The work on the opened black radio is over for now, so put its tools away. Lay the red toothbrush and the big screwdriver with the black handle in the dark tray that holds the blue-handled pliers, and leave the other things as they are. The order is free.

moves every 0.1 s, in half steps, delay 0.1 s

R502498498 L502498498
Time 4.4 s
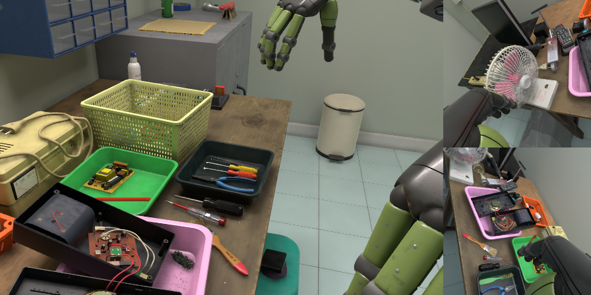C527 R536537403499600500415500447096t515488623i521606624m504606625r487607622l472604602e607507470 L534546292500600499585501553096t515512623i521394624m504394625r487393622l472396602e610504251

Rm500498500
Ri498500500m500481499r500489501l500498501
Ri496500500m500456485r500458494l502476507
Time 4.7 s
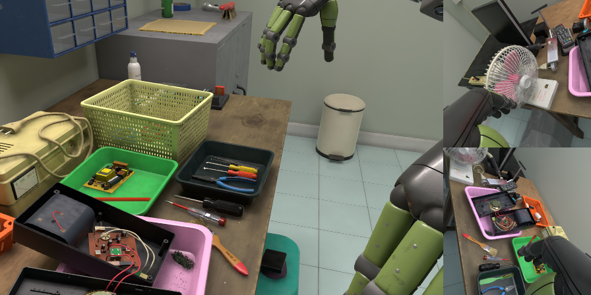C527 R536537403499600500415500447096t515488623i521606624m504604625r487606622l472604602e607507470 L534545292500600499585501553096t515512623i521394624m504394625r487393622l472396602e610504251

Ri495500500m502446462r502437467l506446496
Rm502461457r503451448l507440467
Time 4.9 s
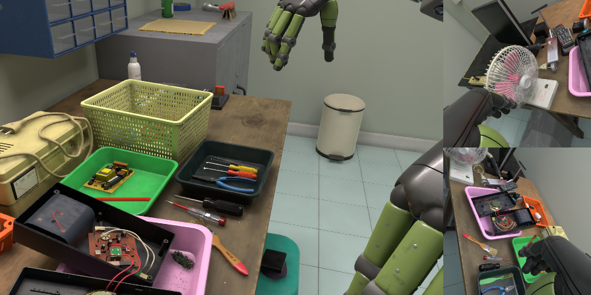C527 R536537403499600500415500447084t515488623i518605624m504570616r487574619l473587608e607507470 L534545292500600499585500553096t515512623i521394624m504394625r487393622l472396602e610504251

Ri498500500m502484471l505464455
Rl501491466
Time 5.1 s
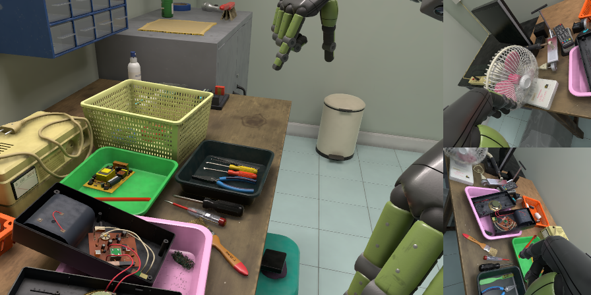C527 R536537403499600500415500447071t515488623i516604624m506545584r490540579l478540584e607507470 L534545292500600499585500553096t515512623i521394624m504394625r487393622l472396602e610504251

Rm500499494l500501485
Rt500501500i500499500m500500495r500501495
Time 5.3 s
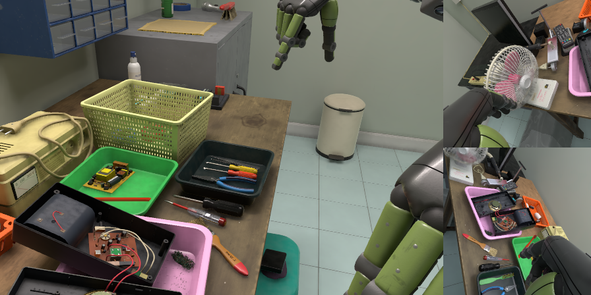C527 R536537403499600500415500447071t515488623i515605624m506543579r490539571l479538563e607507470 L534545292500600499585501553096t515512623i521394624m504394625r487393622l472396602e610504251

R488506496498508500500t500512501i500489501
R466518495496522498500t500515501i500487501
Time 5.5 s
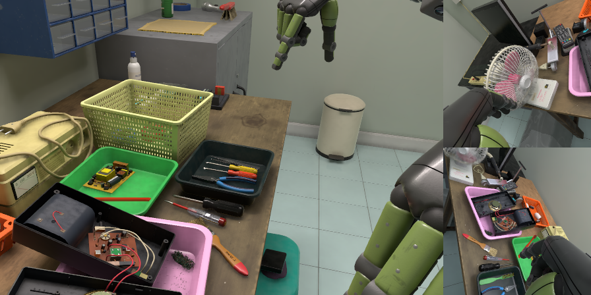C527 R535537403499600500414499449065t515492624i515601625m506543574r490540567l479539560e606507470 L534545292500600499585501553096t515512623i521394624m504394625r487393622l472396602e610504251

R450526491496530496500t500514501i500485501
R444530490494534496500t500513500i500486500
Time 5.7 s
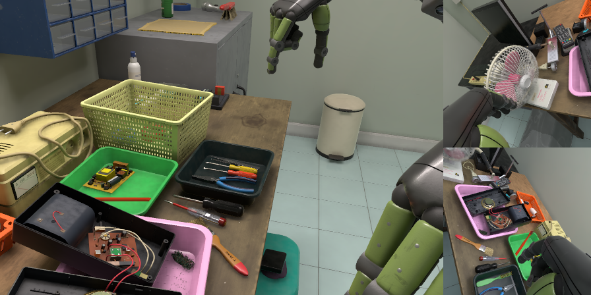C527 R531539403500600498410500456052t515501624i515593625m506543574r490540566l479539560e605506469 L534545292500600499585501553096t515512623i521394624m504394625r487393622l472396602e610504251

R442532490494536496500t500513500i500487500
R442530490494536496500t500513500i500488500
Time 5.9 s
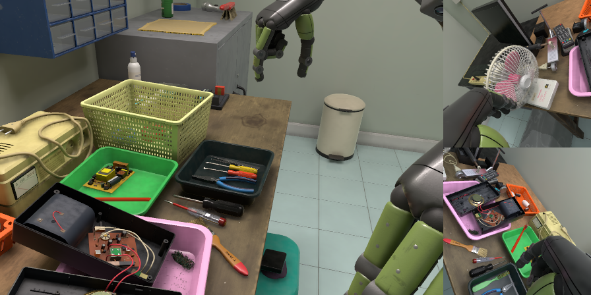C527 R525543402502600495405500468040t515508624i515583625m506543574r490540566l479539560e599504468 L534546292500600499585501553096t515512623i521394624m504394625r487393622l472396602e610504251

R444530490494536496500t500511500i500488500
R444530492494536498500t500509500i500495500
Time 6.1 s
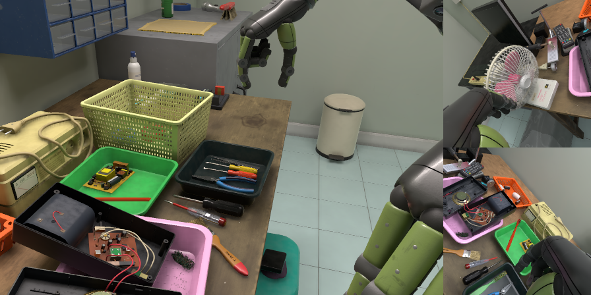C527 R518546400503600492402502481028t515516625i515576625m506543574r490540566l479539560e592504467 L534546292500600499585501553096t515512623i521394624m504394625r487393622l472396602e610504251

R444530492494536498500t500503500i500495500
R444530490494536496500t500503500
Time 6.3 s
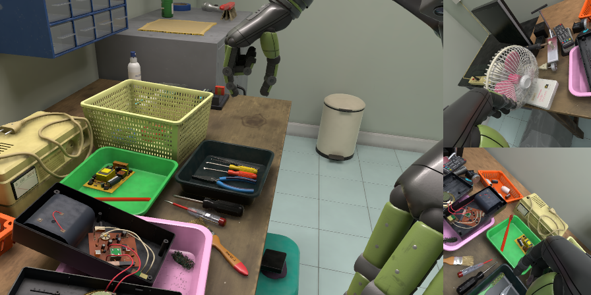C527 R512550399503599489400503494021t515522625i515572625m506543574r490540566l479539560e585506466 L534546292500600499585501553096t515512623i521394624m504394625r487393622l472396602e610504251

R446530490494536496500t500502499i500496499l500501499
R444530490494536498500t501513497i501488497m500500498r500501498l501501498
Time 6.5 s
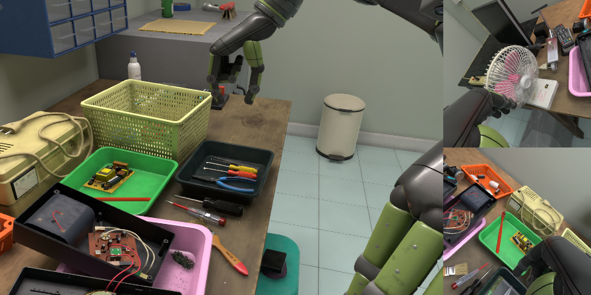C527 R506553398504599486400505508019t515523624i516570625m506543574r490540566l479539560e578510464 L534546292500600499585501553096t515512623i521394624m504394625r487393622l472396602e610504251

R444528490494536498500t500504499i500496499m500501500r500500499l500500499 L502498500
R444528488494536496500t501508499i501492499m500500498r500500498l500500498
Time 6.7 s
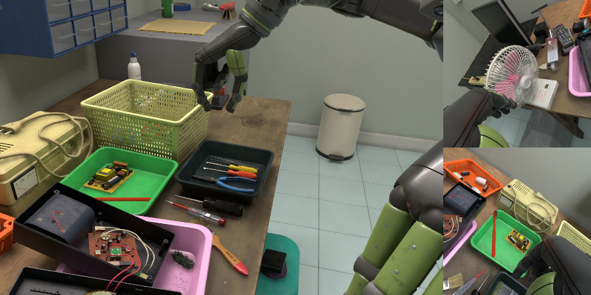C527 R498557397503598482403507524008t516530623i516563624m506543573r490540565l479539559e567521460 L534546292500600499585500553096t515512623i521394624m504394625r487393622l472396602e610504251

R444530488494536496500t499494502i499507502m500500502r500500501l500500501
R444530490496534498500
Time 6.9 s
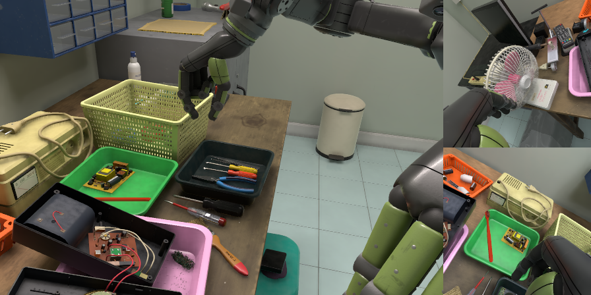C527 R493560396502598480406509534006t516531623i516561624m506543572r490540564l479539558e563526457 L534546292500600499585500553096t515512623i521394624m504394625r487393622l472396602e610504251

R446528490496534498500
R448528490496536498500t500498500
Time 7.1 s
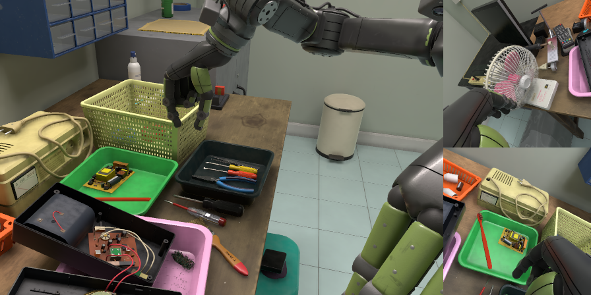C527 R485564395501597477413512548016t515525625i515569625m506543575r490540566l479539559e554539449 L534546292500600499585500553096t515512623i521394624m504394625r487393622l472396602e610504251

R446530490494536498500
R446532490494536496500
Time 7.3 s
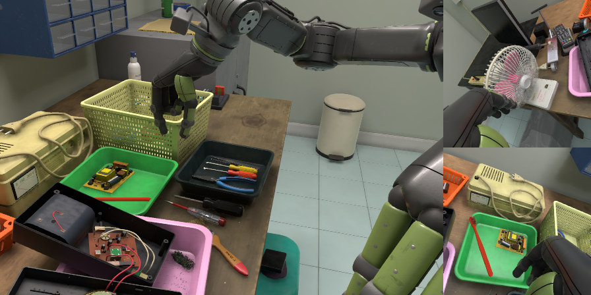C527 R480567394499597475419514557017t515525624i515569626m506543575r490540566l479539559e552542446 L534546292500600499585500553096t515512623i521394624m504394625r487393622l472396602e610504251

R448532490494536496500
R450532491494536498500
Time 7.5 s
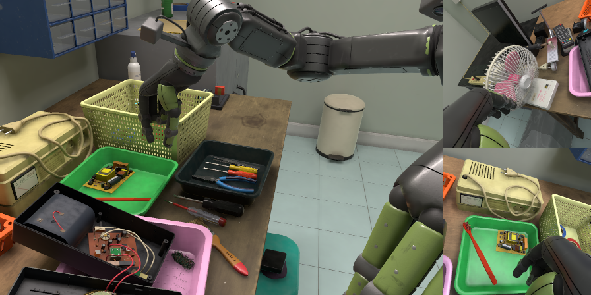C527 R474571393498596472428518567017t515524624i515569626m506543575r490540566l479539559e548546439 L534546292500600499585500553096t515512623i521394624m504394625r487393622l472396602e610504251

R450536491494536498500
R452538491496536498500
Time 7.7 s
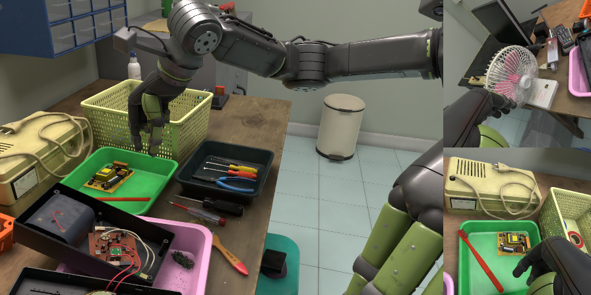C527 R468575392496595470438521575017t515524624i515569626m506543575r490540566l479539559e545549433 L534546292500600499585500553096t515512623i521394624m504394625r487393622l472396602e610504251

R454540491496536498500
R456540493494534498500
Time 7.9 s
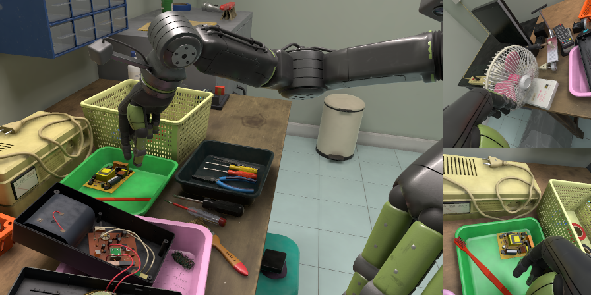C527 R463580391493595469449523583017t515524624i515569626m506543575r490540566l479539559e542551426 L534546292500600499585500553096t515512623i521394624m504394625r487393622l472396602e610504251

R460540493494526500500
R464540495498516502500
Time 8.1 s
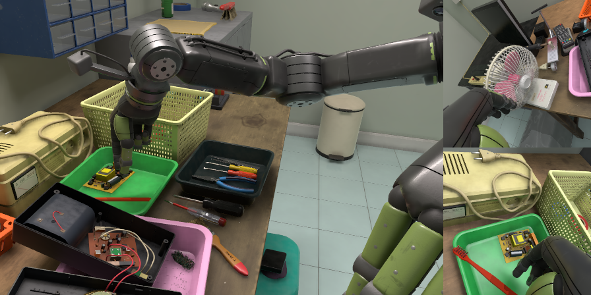C527 R458585390491594468459526587017t515524624i515569626m506543575r490540566l479539559e539552420 L534546292500600499585500553096t515512623i521394624m504394625r487393622l472396602e610504251

R476528497500506502500
hold
